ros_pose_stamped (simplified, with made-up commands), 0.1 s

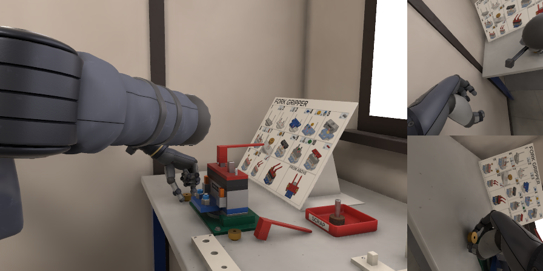R 607 30 15, -11 -41 -90, 97 -26 0, 10, tips 15 28 124, 15 63 125, 6 44 73, -10 40 65, -21 39 58. L 510 342 173, 0 0 -100, -100 9 0, 24, tips 15 -20 124, 15 -74 126, 6 -43 74, -10 -40 66, -22 -39 59. Base. Camera -73 -542 308, 79 60 -15, 60 -80 0
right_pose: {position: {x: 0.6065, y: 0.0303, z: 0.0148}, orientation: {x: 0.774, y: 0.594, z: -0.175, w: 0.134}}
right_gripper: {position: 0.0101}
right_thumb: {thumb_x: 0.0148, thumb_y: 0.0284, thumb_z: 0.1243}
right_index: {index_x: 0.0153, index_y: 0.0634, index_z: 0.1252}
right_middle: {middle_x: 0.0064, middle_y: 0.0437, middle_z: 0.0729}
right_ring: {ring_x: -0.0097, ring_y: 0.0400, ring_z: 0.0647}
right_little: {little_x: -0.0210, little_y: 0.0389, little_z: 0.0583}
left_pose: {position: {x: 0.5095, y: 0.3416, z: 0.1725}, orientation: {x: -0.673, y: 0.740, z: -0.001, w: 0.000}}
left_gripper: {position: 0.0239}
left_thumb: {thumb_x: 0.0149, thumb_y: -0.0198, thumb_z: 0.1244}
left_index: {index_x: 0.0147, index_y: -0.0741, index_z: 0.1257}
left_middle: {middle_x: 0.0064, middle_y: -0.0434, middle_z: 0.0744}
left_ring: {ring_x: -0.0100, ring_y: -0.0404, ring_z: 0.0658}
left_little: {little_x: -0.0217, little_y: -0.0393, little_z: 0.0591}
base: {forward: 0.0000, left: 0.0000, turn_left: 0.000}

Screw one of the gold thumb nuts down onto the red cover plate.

right_pose: {position: {x: 0.6067, y: 0.0300, z: 0.0143}, orientation: {x: 0.774, y: 0.593, z: -0.175, w: 0.134}}
right_gripper: {position: 0.0000}
right_thumb: {thumb_x: 0.0178, thumb_y: 0.0583, thumb_z: 0.1126}
right_index: {index_x: 0.0201, index_y: 0.0355, index_z: 0.1125}
right_middle: {middle_x: 0.0063, middle_y: 0.0437, middle_z: 0.0699}
right_ring: {ring_x: -0.0097, ring_y: 0.0400, ring_z: 0.0617}
right_little: {little_x: -0.0200, little_y: 0.0389, little_z: 0.0553}
left_pose: {position: {x: 0.5097, y: 0.3415, z: 0.1726}, orientation: {x: -0.673, y: 0.740, z: -0.001, w: 0.000}}
left_thumb: {thumb_x: 0.0150, thumb_y: -0.0198, thumb_z: 0.1244}
left_index: {index_x: 0.0145, index_y: -0.0742, index_z: 0.1257}
left_middle: {middle_x: 0.0064, middle_y: -0.0434, middle_z: 0.0745}
left_ring: {ring_x: -0.0101, ring_y: -0.0401, ring_z: 0.0654}
left_little: {little_x: -0.0214, little_y: -0.0393, little_z: 0.0591}
